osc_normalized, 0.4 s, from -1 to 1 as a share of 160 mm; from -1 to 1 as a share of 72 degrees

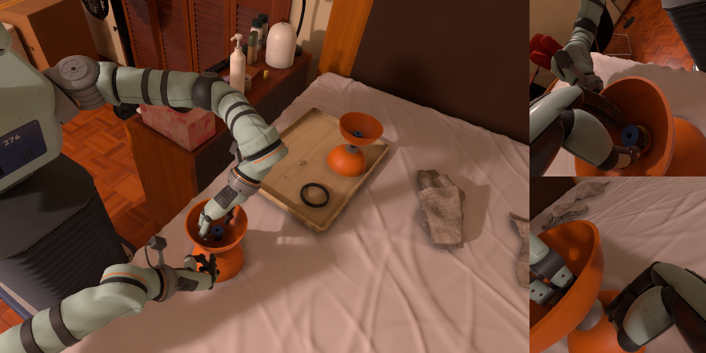R 616 118 60, -27 85 -46, 94 13 -33, 0, tips 18 37 67, 14 40 105, 5 37 62. L 608 157 128, 0 0 -100, 27 96 0, 33, tips 13 -17 104, 18 -63 105, 4 -64 105. Base. Camera 837 -127 687, -29 61 -74, 85 52 9

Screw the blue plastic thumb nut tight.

[-0.005, 0.008, 0.000, 0.000, 0.000, 0.000, 1.00, 0.000, 0.000, 0.000, 0.000, 0.000, 0.000, 0.000, 0.000, 0.000, -0.002, -0.003, 0.003, 0.007, 0.001, 0.446, 0.06, 0.000, 0.000, 0.000, 0.000, 0.000, 0.000, 0.000, 0.000, 0.000, 0.000, 0.000, 0.000]
